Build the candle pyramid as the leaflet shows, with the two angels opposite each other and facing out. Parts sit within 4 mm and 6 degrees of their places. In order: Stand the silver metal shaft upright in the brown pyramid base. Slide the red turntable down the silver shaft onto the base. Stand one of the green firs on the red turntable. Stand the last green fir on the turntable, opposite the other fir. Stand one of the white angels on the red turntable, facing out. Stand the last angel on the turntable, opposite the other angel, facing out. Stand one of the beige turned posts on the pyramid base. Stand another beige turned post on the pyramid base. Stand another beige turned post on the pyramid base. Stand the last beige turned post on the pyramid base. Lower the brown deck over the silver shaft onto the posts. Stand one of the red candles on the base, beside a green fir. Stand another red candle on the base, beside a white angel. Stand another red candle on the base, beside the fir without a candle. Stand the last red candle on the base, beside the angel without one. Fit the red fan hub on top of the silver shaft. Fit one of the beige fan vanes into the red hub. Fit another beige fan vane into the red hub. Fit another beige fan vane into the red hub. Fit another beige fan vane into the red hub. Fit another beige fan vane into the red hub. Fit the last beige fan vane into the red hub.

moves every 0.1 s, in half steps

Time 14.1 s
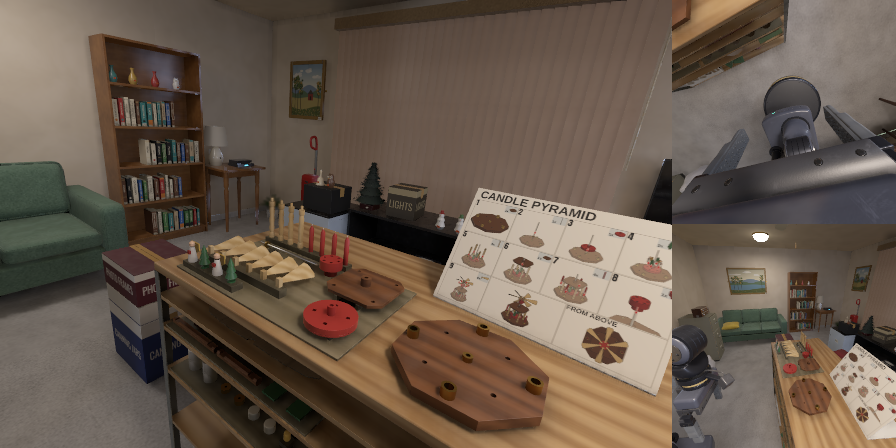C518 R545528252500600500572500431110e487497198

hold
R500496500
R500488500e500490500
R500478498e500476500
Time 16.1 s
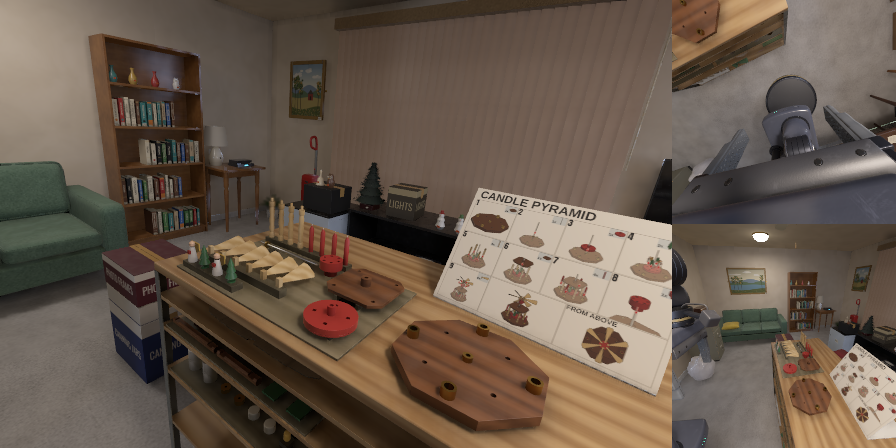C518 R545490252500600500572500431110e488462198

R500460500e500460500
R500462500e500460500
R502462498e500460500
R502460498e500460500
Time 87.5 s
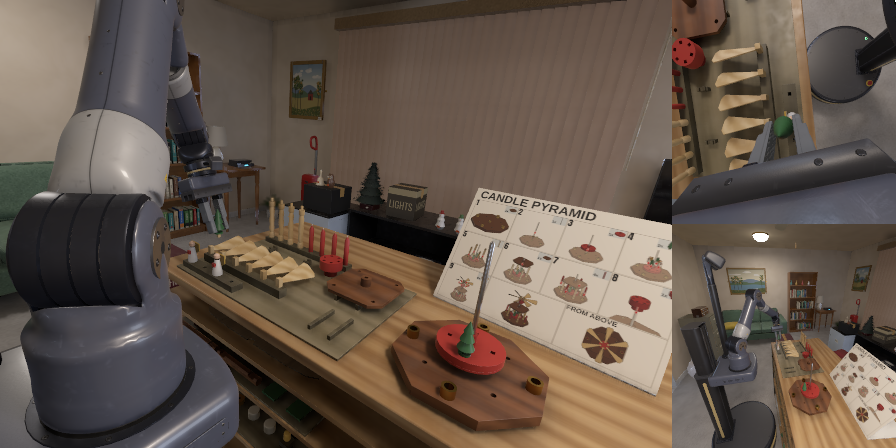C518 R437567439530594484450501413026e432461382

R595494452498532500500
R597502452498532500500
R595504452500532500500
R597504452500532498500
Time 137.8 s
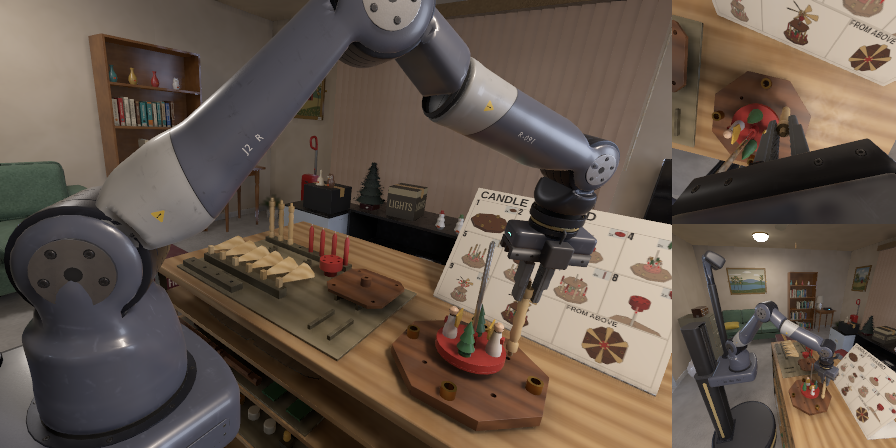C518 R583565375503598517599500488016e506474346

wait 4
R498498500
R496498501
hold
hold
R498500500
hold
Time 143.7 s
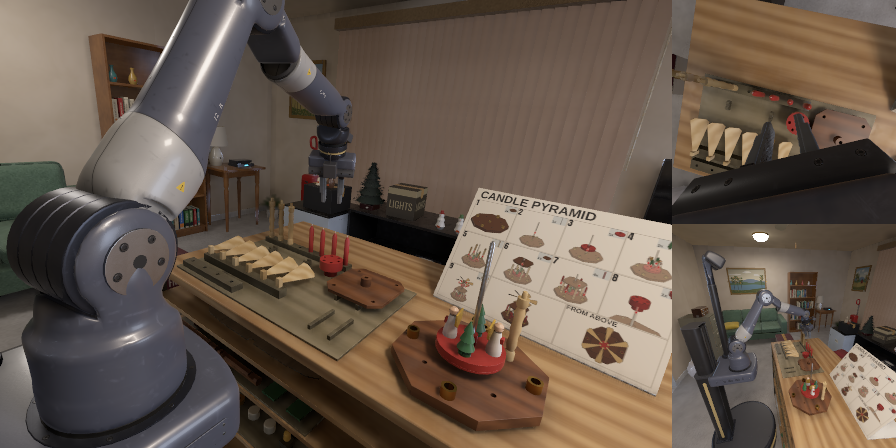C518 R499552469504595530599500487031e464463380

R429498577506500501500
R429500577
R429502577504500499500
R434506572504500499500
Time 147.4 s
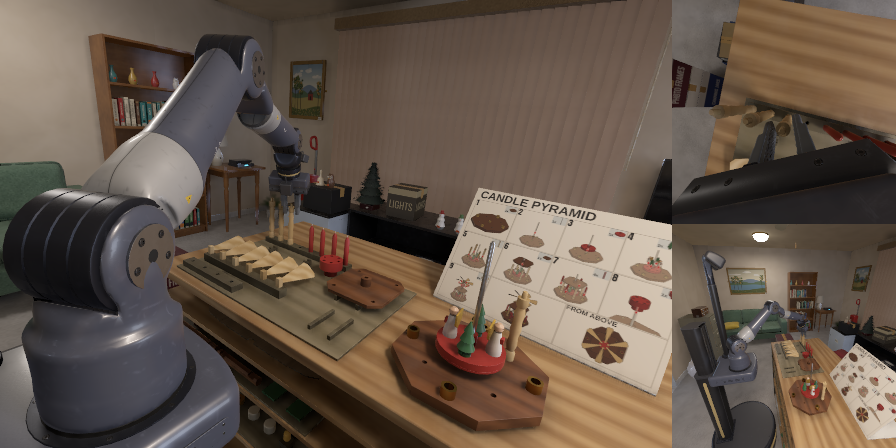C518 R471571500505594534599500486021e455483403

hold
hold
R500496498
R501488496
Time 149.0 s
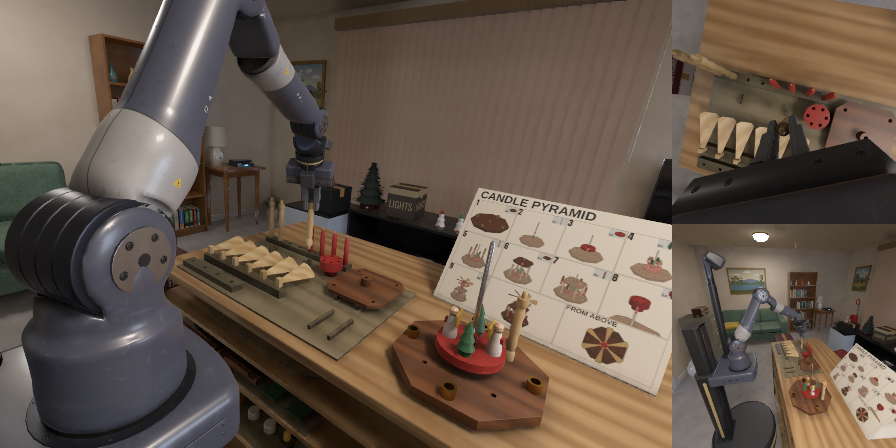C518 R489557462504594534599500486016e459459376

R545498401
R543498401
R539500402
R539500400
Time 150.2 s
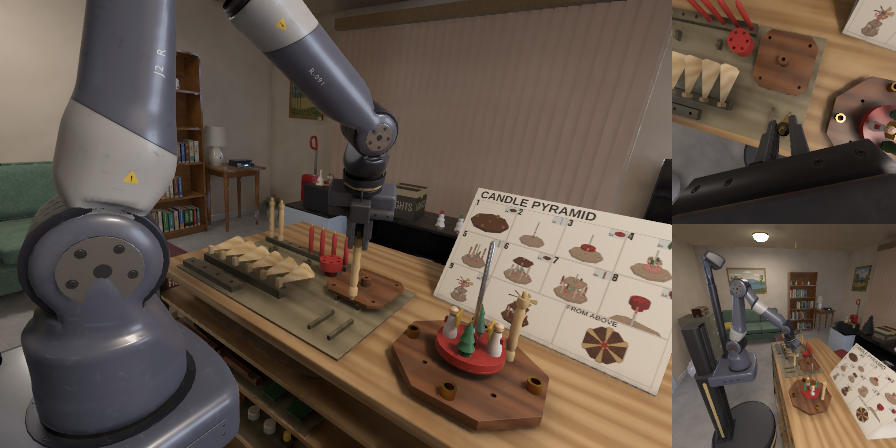C518 R515557397504594535599500487016e459447343

R549500404
R553500408
R556500411
R564500414
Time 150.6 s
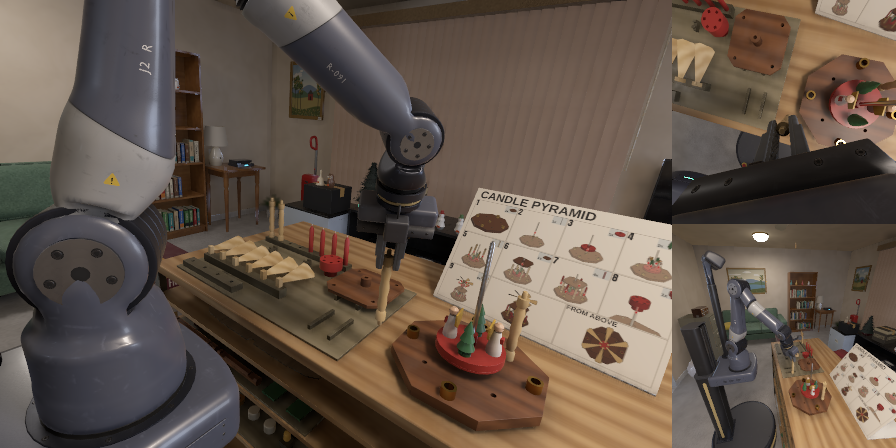C518 R527557378504594535599500488016e462448338

R570500416498500500500
R576500425
R584500432
R589502439
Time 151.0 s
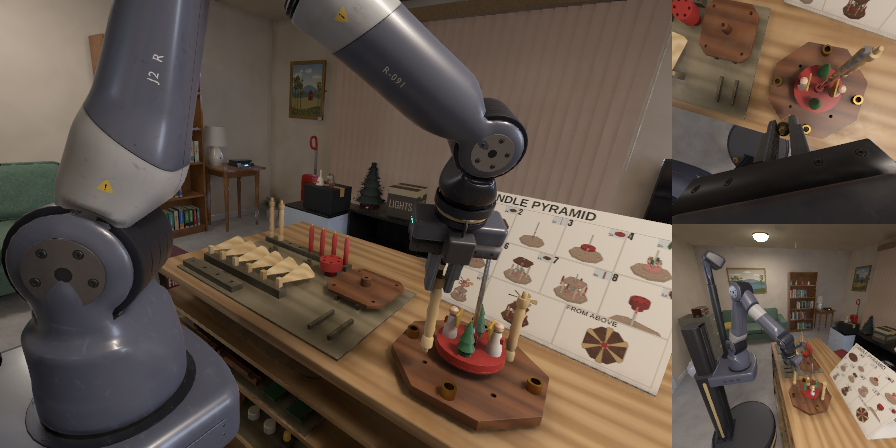C518 R541557363504594535599500488016e473451334

R592504446
R586508457
R577514466
R559518482
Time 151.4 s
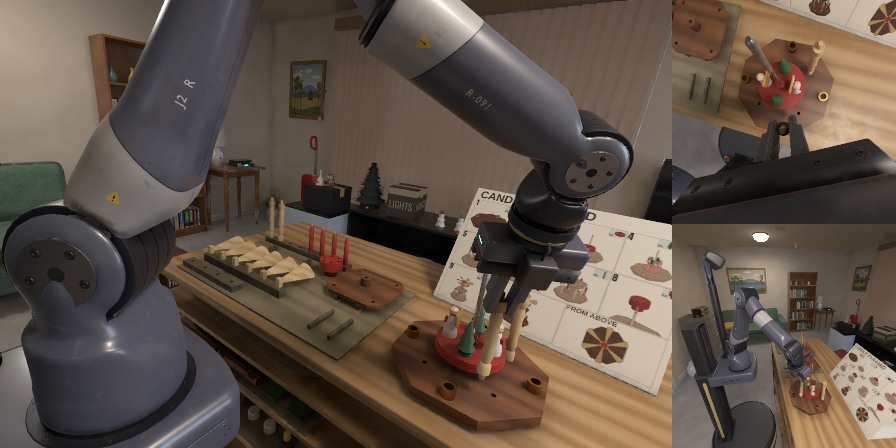C518 R562560353504594534599500488016e488457331

R541520493
R522520501
R510518503
R501514504
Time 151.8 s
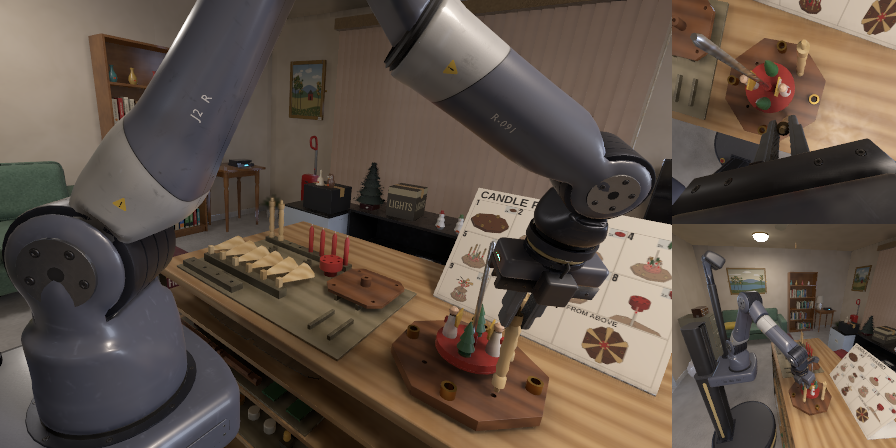C518 R566564353504594534599500488016e494461331

R498510502
R498506500
hold
R498500500500498500500
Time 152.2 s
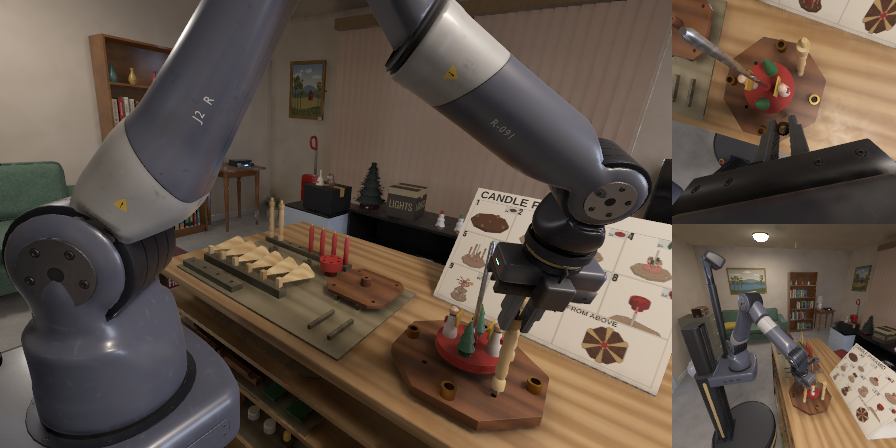C518 R566565353504594534599500488016e495462331

hold
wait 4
R498500502
R497500504
hold
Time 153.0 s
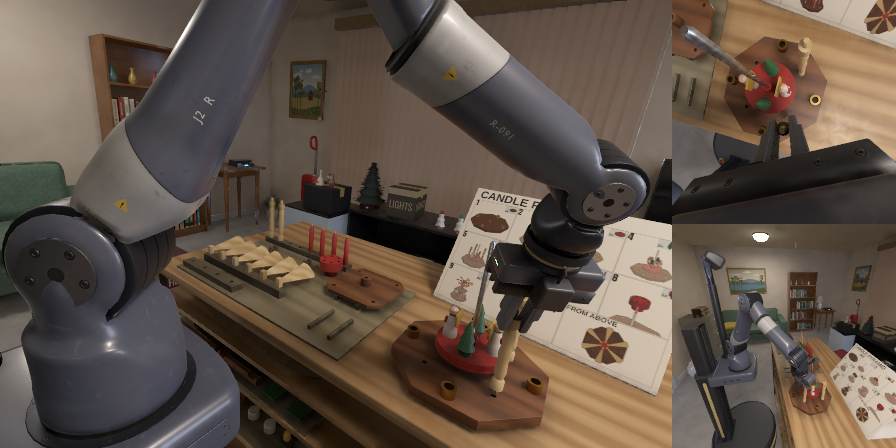C518 R566565353504594534599500488016e495462331

hold
R498498500
hold
R498500498502500498500
R498502498
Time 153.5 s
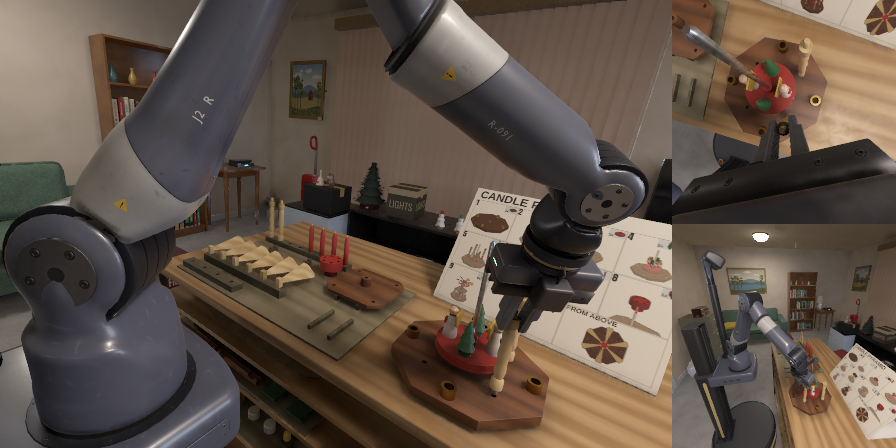C518 R566566353504593535599500488016e495462331

R498504498
R498506500502500500500
R498508500
R500508500
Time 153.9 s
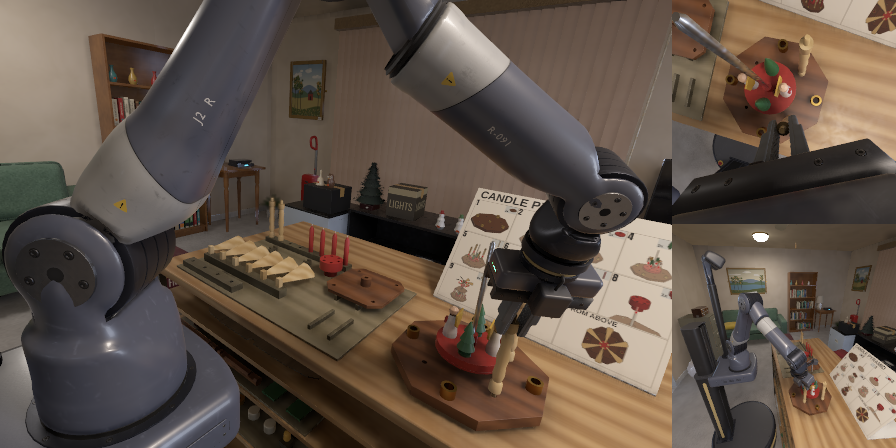C518 R566567353505593536599500488016e495462331

R500508500
R498508500
R498506500
R498506500
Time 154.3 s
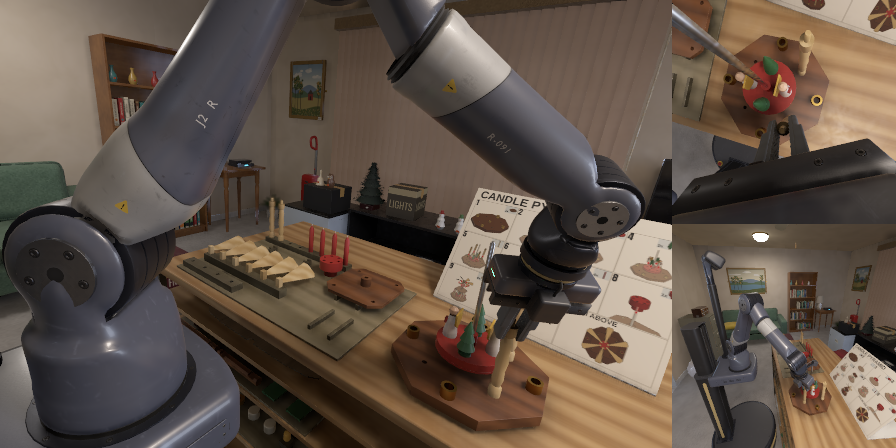C518 R566569353504593536599500488016e496463331

hold
hold
R498500500500500500515
hold
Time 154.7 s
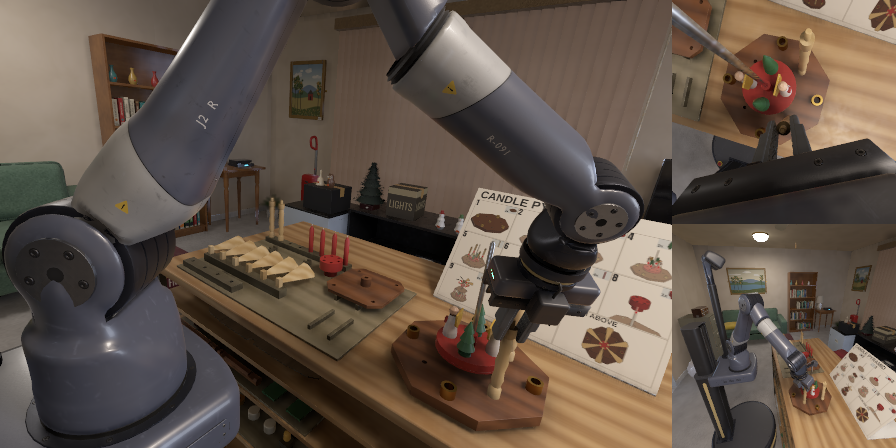C518 R566569353504593536599500488019e496463331

hold
hold
R500498500
R500490500
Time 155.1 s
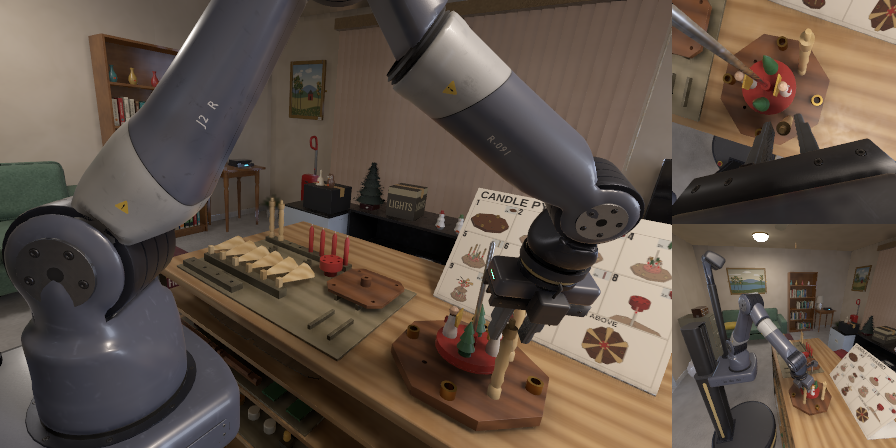C518 R566569353504593536599500488031e497463331

R498482500
R498472500
R498464500
R494460499
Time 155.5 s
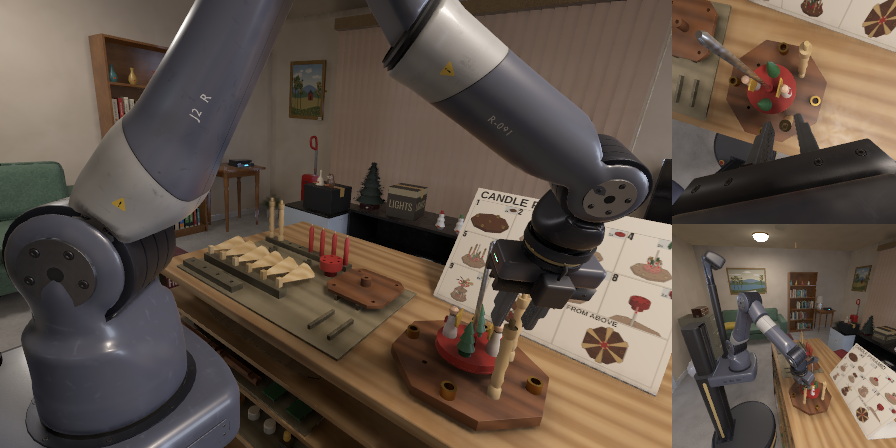C518 R566564353505593536599500488031e494461331

R484458502
R465462518
R448470542
R439480565
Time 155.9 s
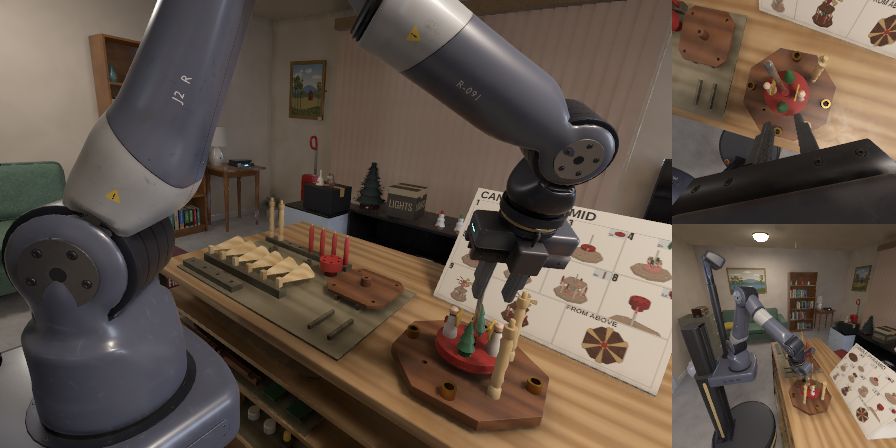C518 R559556358505593536599500488031e485456333

R437488576
R438492585
R440496587
R440498589500500500500
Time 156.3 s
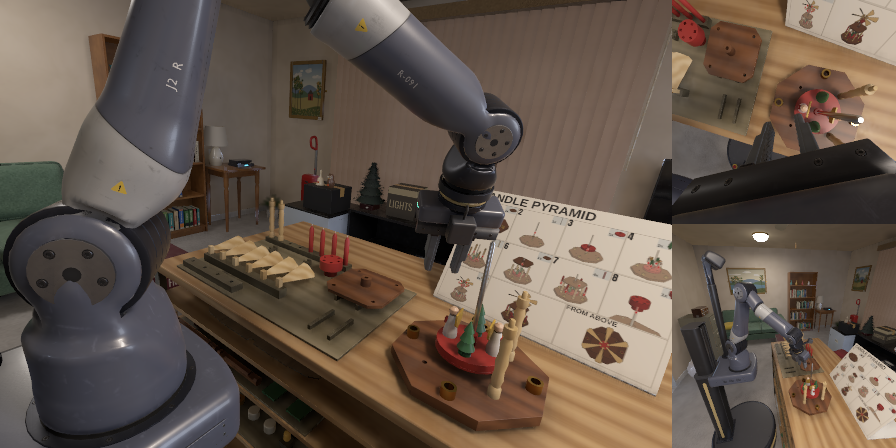C518 R544555378505593536599500488031e476452338

R440498587
R442496585
R444496587
R444496589
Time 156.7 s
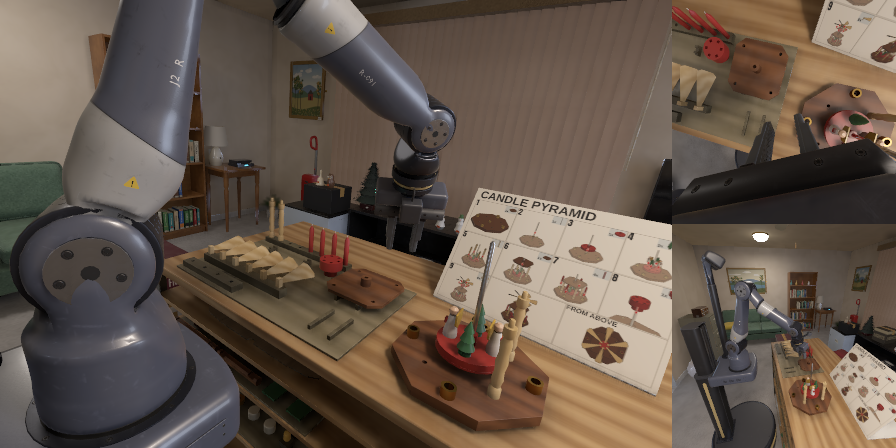C518 R531554397505593535599499488031e469450344

R444498587
R442498587
R444498587500502500500
R444496587
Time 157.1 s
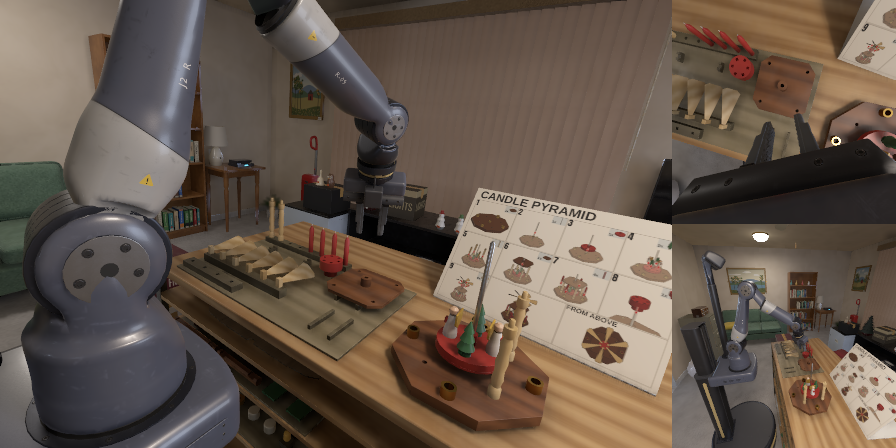C518 R519554417505594535599499487031e465450350

R444496587
R444498587
R446498588
R446498588
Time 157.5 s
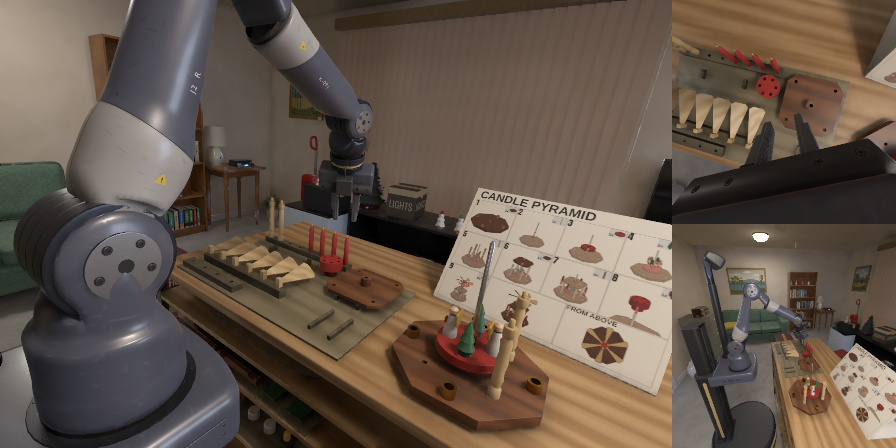C518 R507553436505594535599499487031e463452358

R446496586
R444496587
R444496587500500502500
R444498587
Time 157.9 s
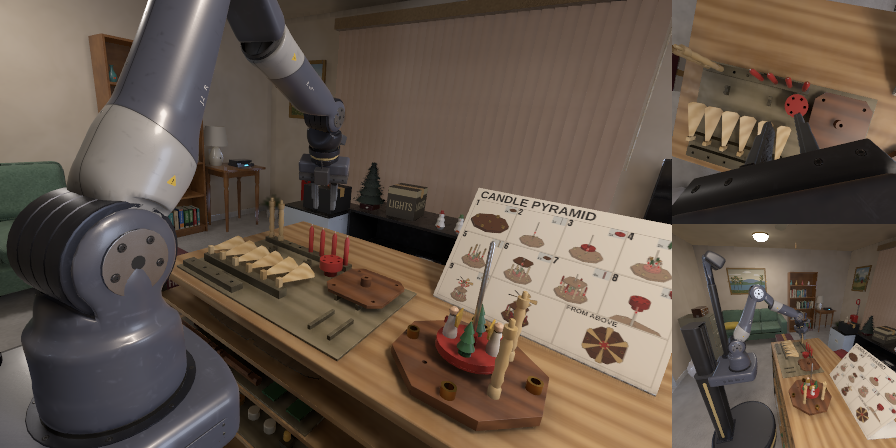C518 R495553456505594534599500487031e461455368

R446498586
R446496586
R446496586
R444496585
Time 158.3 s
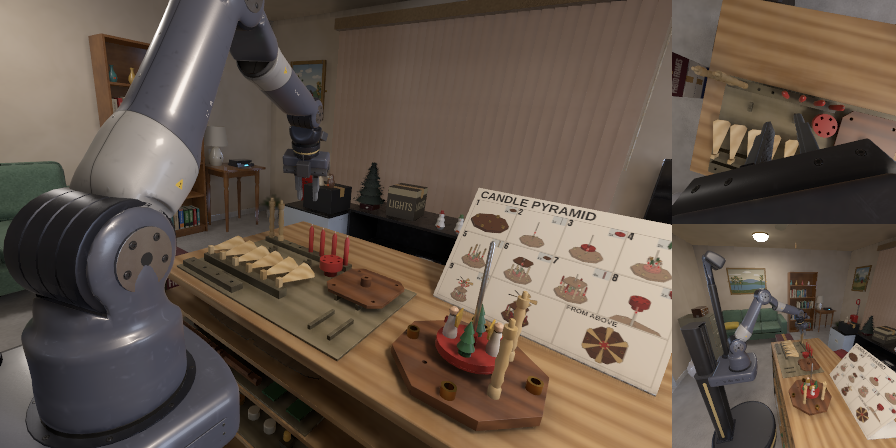C518 R483553476505594534599500487031e458462380

R444496587
R446498588
R446502586
R449506578
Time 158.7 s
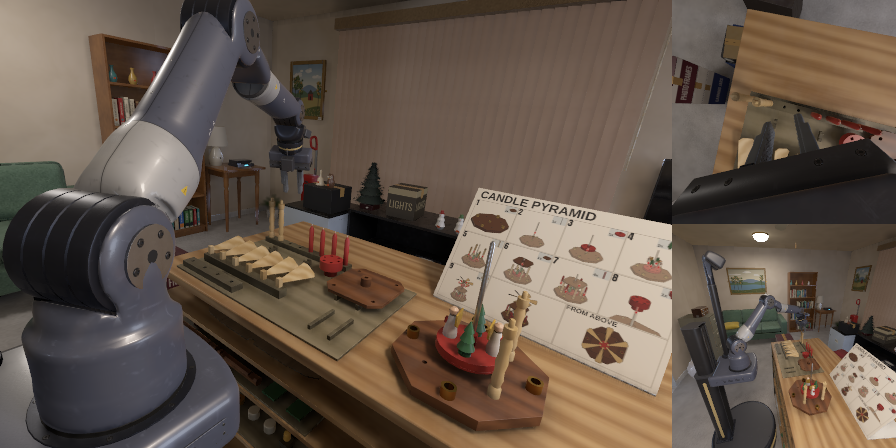C518 R471553495505594534599500487031e454472394

R453510568500502500500
R465512550
R473514535502500500500
R483514520
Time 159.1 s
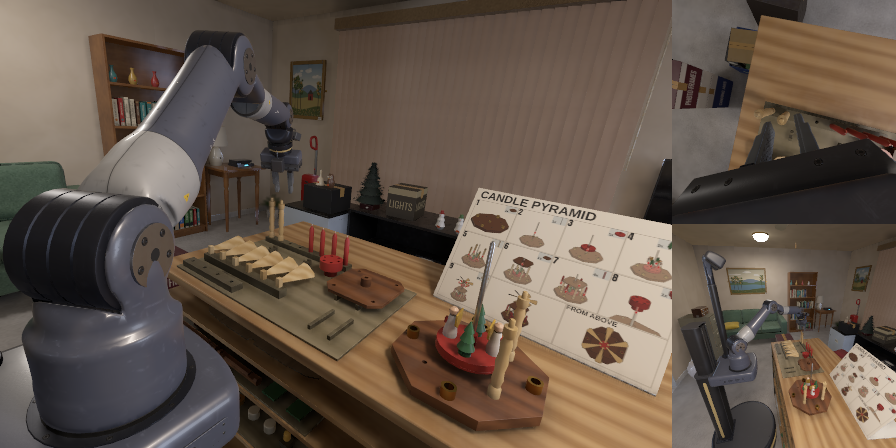C518 R463556506505594534599500486031e451482403

R488514513
R495510505
R498508500
hold
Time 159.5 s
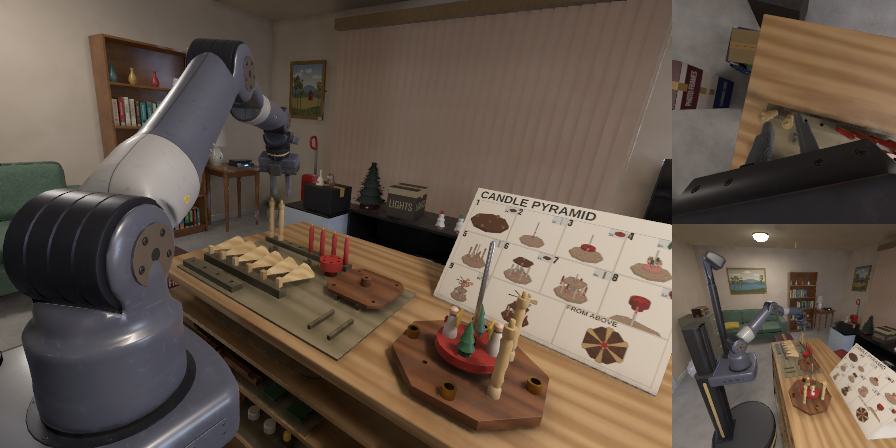C518 R462559507505594534599500486031e450485405

R501500496
hold
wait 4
R503498494
hold
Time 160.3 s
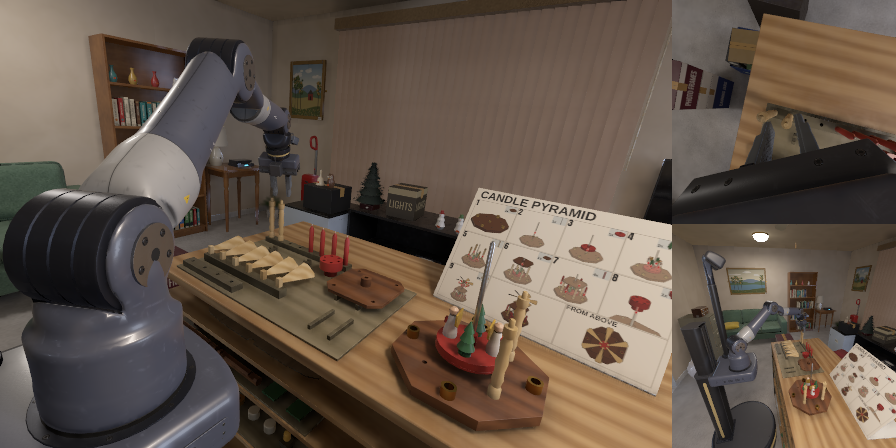C518 R462559507505594534599500486031e450484405

hold
hold
R501512496
R501528496
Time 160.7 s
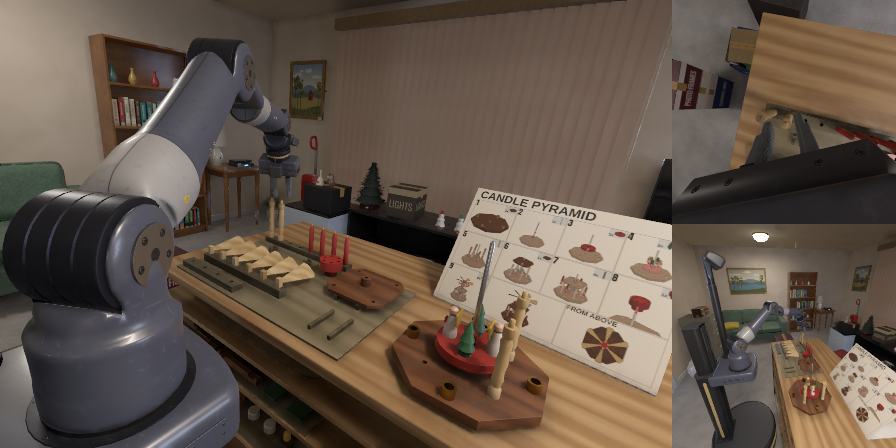C518 R462561507505594534599500486031e450485405

R501536496
R500534498
R501530496
R501522496
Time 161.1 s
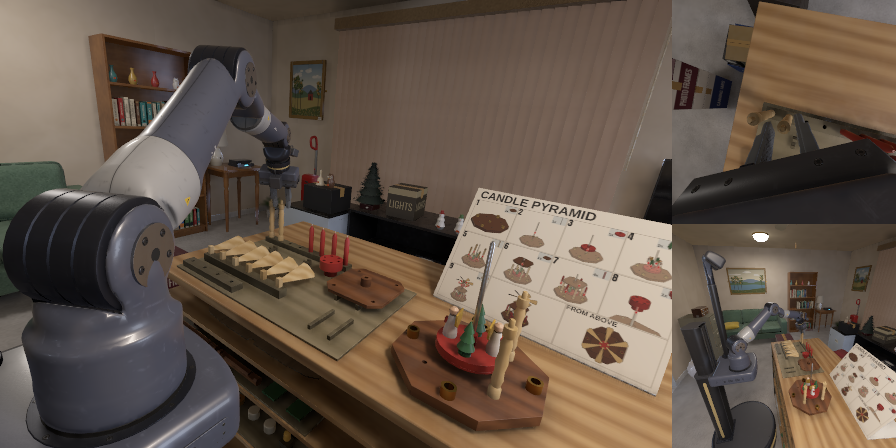C518 R462569507505594534599500486031e451487407

R501514496
R500510498
R500506498
hold
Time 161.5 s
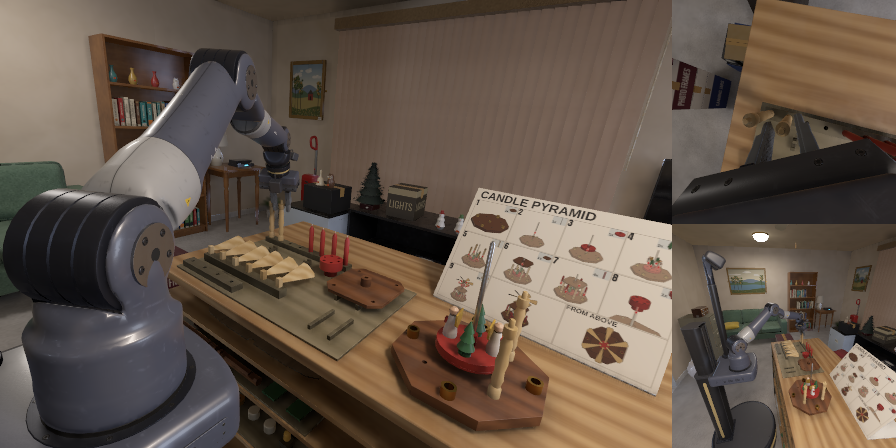C518 R462571507505594534599500486031e451488407

hold
R501496496500500500480
hold
hold
hold
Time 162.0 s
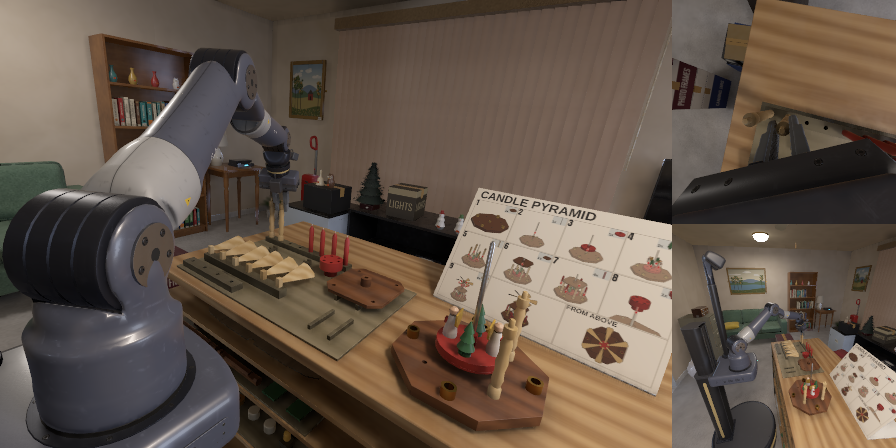C518 R462571507505594534599500486016e451488407

hold
R500490498
R500480498
R503470494
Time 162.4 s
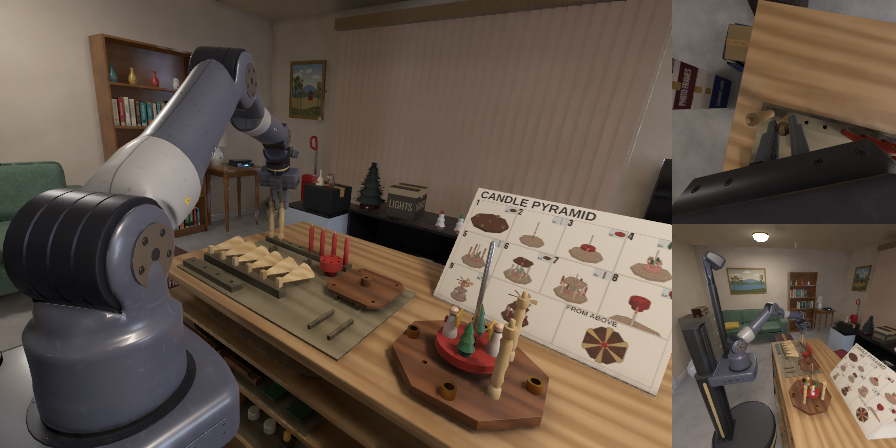C518 R462568507505594534599500486016e451487407

R506466487
R514464470500502500500
R522462453500504500500
R539460435500508500500
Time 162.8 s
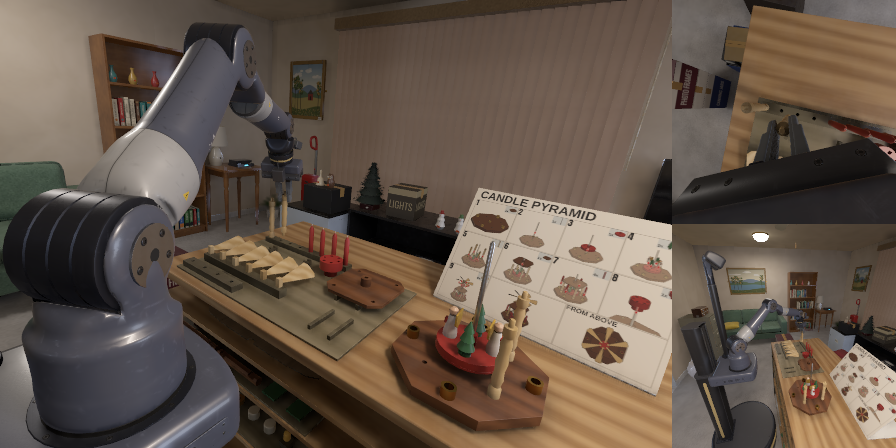C518 R466561499506594534599500484016e451480401

R553464422500514500500
R564472416500520500500
R568480416498522500500
R572486417498522500500
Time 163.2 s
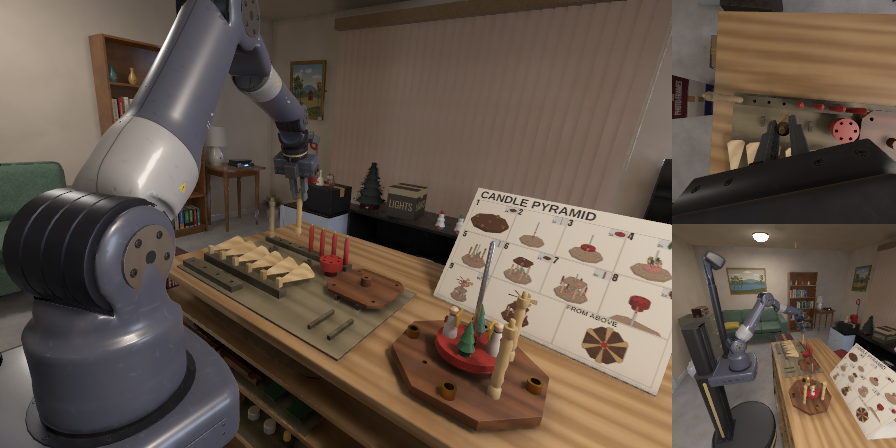C518 R480555482511594533595500470016e455467389

R574490417500524500500
R572494417500524500500
R572496415500524500500
R572498417500524500500
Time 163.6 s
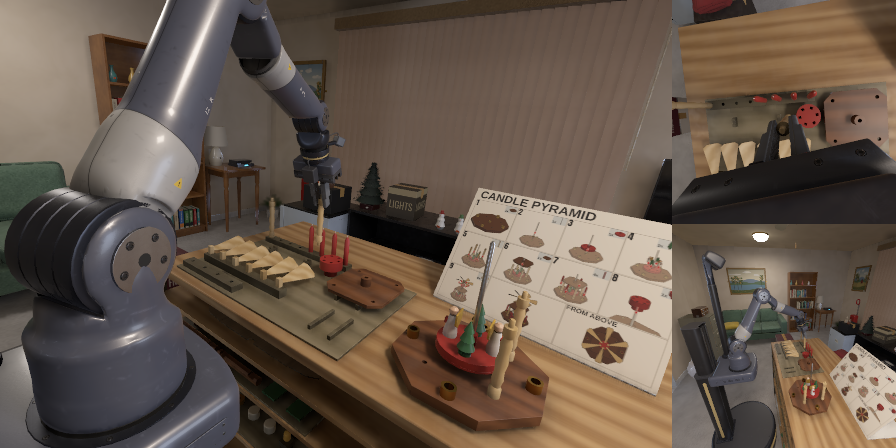C518 R496555464516594531588501453016e459460378

R571500419498524500500
R574502417498524500500
R572504417500524500500
R572504415500524500500
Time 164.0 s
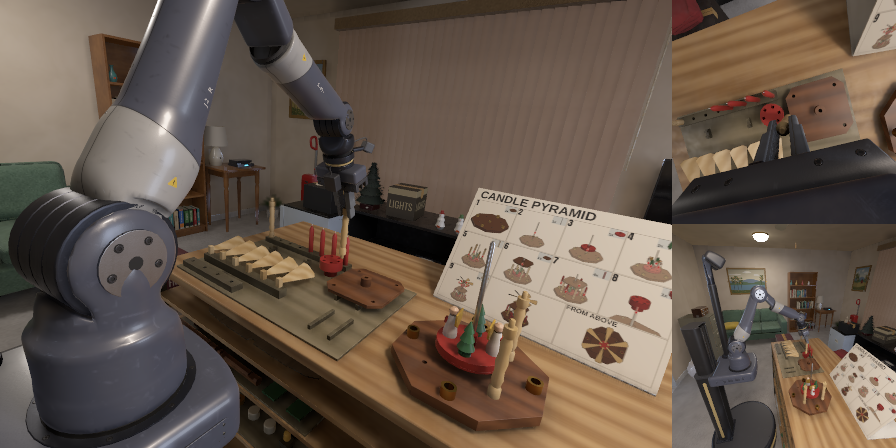C518 R512556446521594527578501438016e463456369

R571504419500524498500
R572506417498524498500
R572504417500524500500
R572502417500524500500
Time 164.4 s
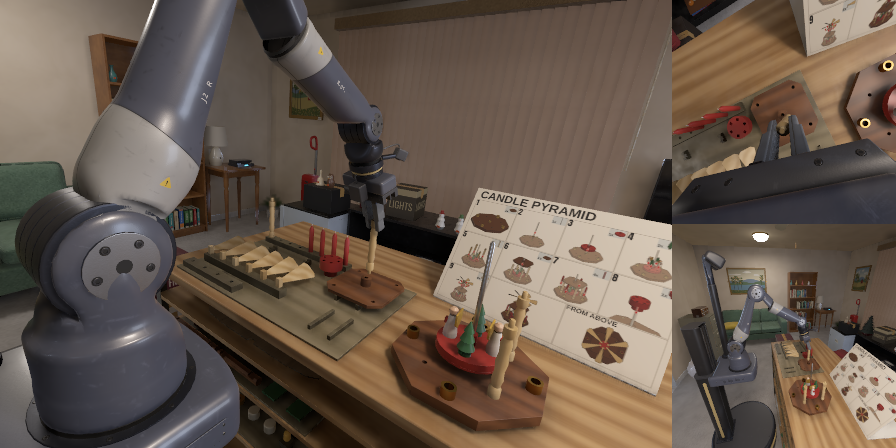C518 R528557428526594523566501425016e467454362

R572502417498524500500
R572502417498524500500
R571502419500524500500
R571502419500524498500
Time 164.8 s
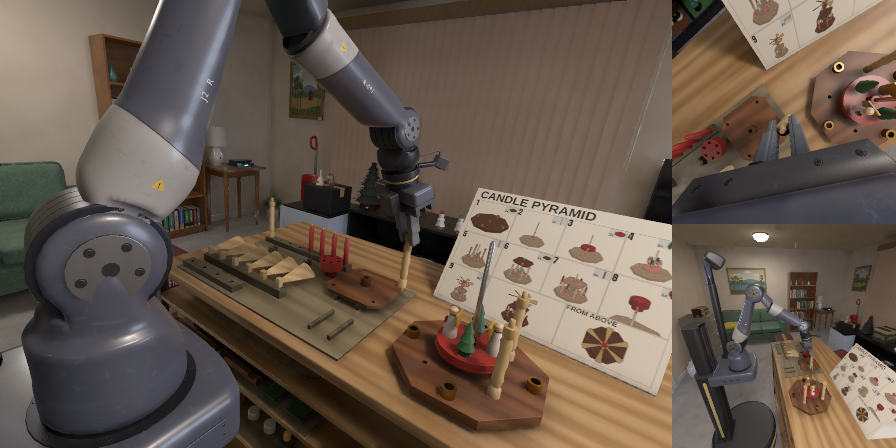C518 R544557410529594518551501414016e472454356

R573502419500522498500
R566508426500518500500
R559514435498514500500
R545516449
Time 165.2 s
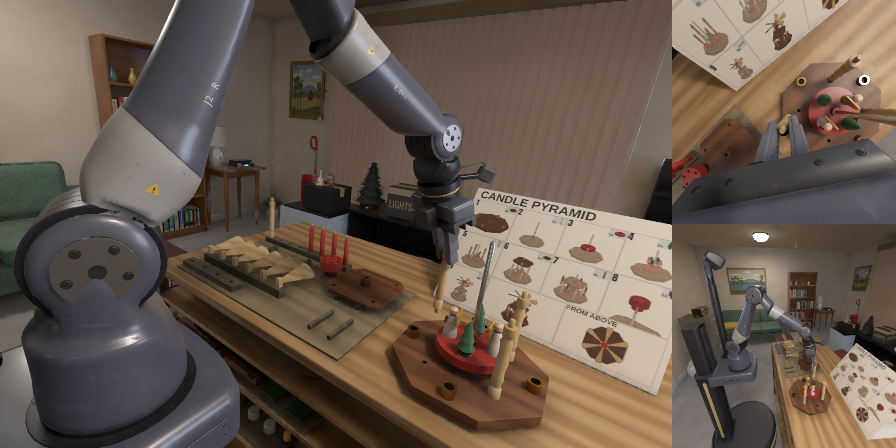C518 R558560395531594514540500408016e479456353

R531518464
R517518478500502500500
R507518491
R503516496
